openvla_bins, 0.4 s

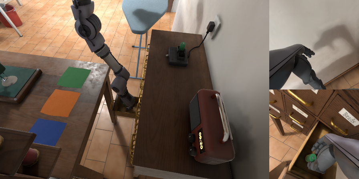R -61 94 952, -36 47 81, 90 39 18, 36, tips 15 21 124, 23 72 125, 5 72 125, -13 68 122, -32 67 110. L 326 -714 1006, -2 57 82, -99 -14 7, 96, tips 15 12 123, 26 -105 124, 5 -106 125, -16 -106 122, -40 -102 103. Base. Camera 1406, 2 -57 -82

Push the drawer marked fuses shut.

127 125 123 131 125 130 103 128 127 128 128 129 128 128 130 128 128 130 128 127 129 128 128 128 128 128 128 128 255 128 128 128 128 128 128 128 128 128 128 128 128 128 128 128 128 128 128
